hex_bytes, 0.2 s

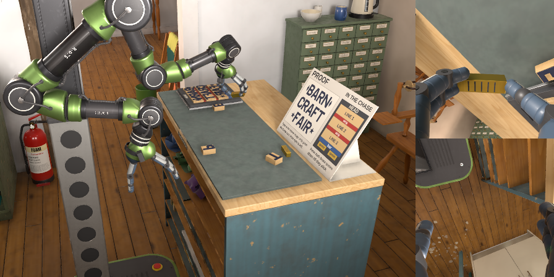R -176 780 1203, 27 96 5, 95 -27 17, 126, tips 0 -75 146, 12 74 147, -12 74 147. L 119 753 1870, 41 90 12, -81 30 51, 48, tips 0 33 145, 12 -27 146, -12 -38 147. Base. Camera 876, 0 47 89, 100 1 0

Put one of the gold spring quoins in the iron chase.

8008008008008008000008008008008008008008008008006129B88B9752938A7FBBA800800800800800800800800800800800800
